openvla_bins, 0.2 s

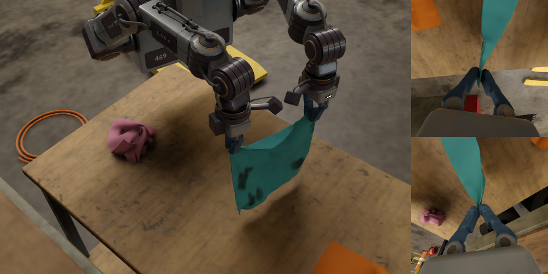R 57 17 891, 4 69 72, 41 65 -64, 1. L 237 -52 947, 4 69 72, -46 -63 63, 1. Base. Camera 927, -4 -69 -73

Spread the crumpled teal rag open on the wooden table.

128 128 127 129 127 127 0 128 127 127 128 128 128 2 128 128 128
